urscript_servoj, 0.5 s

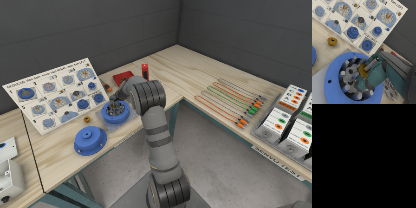R joints 23 36 6 92 43 26 -48, 590 -85 67, -1 24 -97, 100 -2 -1, 19, tips 15 17 91, 14 60 91, 5 38 52. Torso joints 516. Base. Camera 1 105 670, 52 -47 -71, -67 -75 0
servoj([0.4056, 0.6262, 0.1120, 1.6010, 0.7466, 0.4603, -0.8367])
rq_move(195)
set_thumb([0.015, 0.017, 0.091])
set_index([0.014, 0.060, 0.091])
set_middle([0.005, 0.038, 0.052])
set_torso([0.516])
set_base([0.000, 0.000, 0.0000])

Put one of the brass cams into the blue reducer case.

servoj([0.4403, 0.6840, 0.1581, 1.6096, 0.7822, 0.4004, -0.9068])
rq_move(241)
set_thumb([0.015, 0.028, 0.088])
set_index([0.015, 0.049, 0.087])
set_middle([0.005, 0.037, 0.053])
